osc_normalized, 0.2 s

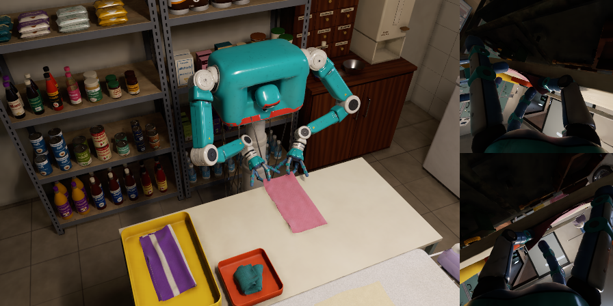R 274 -61 23, 84 21 -49, 41 35 84, 12, tips 0 -12 122, 95 0 109, 0 13 122, -95 0 109. L 273 62 21, 57 -59 -58, -12 64 -76, 8, tips 0 12 120, 91 0 113, 0 -9 119, -93 0 111. Base. Camera 1444 -677 1307, -72 26 -64, 36 93 -2

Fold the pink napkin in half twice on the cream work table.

[0.012, 0.001, 0.006, 0.000, 0.000, 0.000, 0.74, 0.000, 0.000, 0.000, 0.000, 0.000, 0.000, 0.000, 0.000, 0.000, 0.000, 0.000, 0.000, 0.011, 0.001, 0.008, 0.000, 0.000, 0.000, 0.78, 0.000, -0.011, 0.005, -0.002, 0.000, 0.004, 0.000, 0.006, 0.005, 0.000, 0.000, 0.000, 0.000, 0.000, 0.000]
